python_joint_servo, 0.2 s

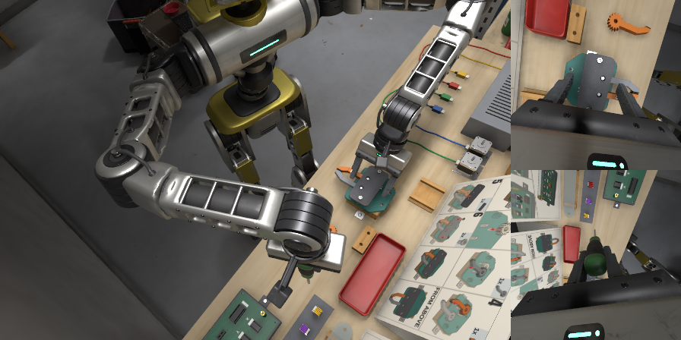R joints 108 30 -97 72 -76 97 -93, 532 -180 275, 0 0 -100, -72 -70 0, 29. L joints 97 43 -118 115 -96 45 2, 408 94 79, 13 -35 -93, -94 -34 0, 79. Torso joints 463. Base. Camera 661 -258 881, -49 14 -86, 50 85 -15
right.servo_j([1.880, 0.527, -1.693, 1.251, -1.325, 1.690, -1.619])
right.gripper.move(0.029)
left.servo_j([1.700, 0.745, -2.059, 2.004, -1.672, 0.790, 0.042])
left.gripper.move(0.079)
torso.move(0.463)
base.move(0.000, 0.000, 0.000)

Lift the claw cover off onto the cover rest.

right.servo_j([1.876, 0.529, -1.695, 1.256, -1.327, 1.684, -1.617])
right.gripper.move(0.000)
left.servo_j([1.687, 0.735, -2.085, 1.992, -1.695, 0.761, 0.049])
torso.move(0.466)
